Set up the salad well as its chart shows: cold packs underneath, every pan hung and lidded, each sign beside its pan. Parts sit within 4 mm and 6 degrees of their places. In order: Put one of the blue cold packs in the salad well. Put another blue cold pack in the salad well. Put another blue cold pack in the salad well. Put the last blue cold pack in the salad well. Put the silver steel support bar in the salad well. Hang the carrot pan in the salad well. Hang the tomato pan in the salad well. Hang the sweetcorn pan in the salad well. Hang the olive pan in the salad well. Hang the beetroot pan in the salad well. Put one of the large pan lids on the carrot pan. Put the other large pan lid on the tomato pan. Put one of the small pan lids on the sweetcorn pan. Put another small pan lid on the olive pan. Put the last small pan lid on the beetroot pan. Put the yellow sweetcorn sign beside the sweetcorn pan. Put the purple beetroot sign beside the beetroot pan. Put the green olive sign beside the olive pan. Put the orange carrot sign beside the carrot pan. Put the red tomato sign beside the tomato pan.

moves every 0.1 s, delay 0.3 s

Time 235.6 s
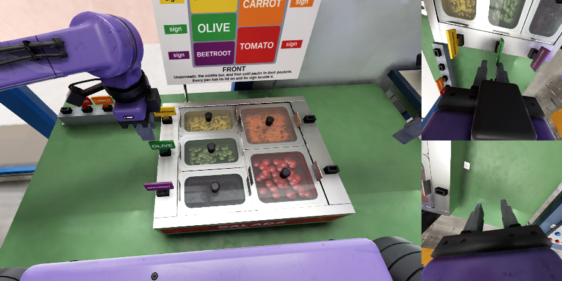C557 R614594313499600504583498555040e632576241 L462595319500600499506499400023e386544281 E496558

L454509545
L454510546
L454510548e502513509
L455510548
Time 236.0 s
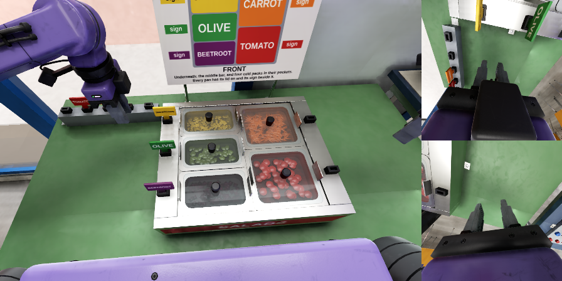C557 R615595313499600504583498555040e632576241 L444596332501600499506499400023e381550277 E496558

L455510547
L456512545
L461523540
L469536533e508520514
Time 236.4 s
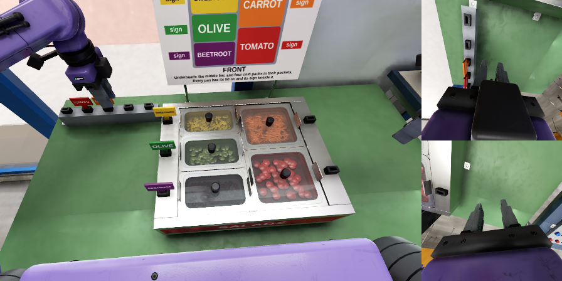C557 R615595313499600504583498555040e632576241 L429600349501600498506498400023e381554280 E496558

L480546521
L491547510
L497539503
L500529501
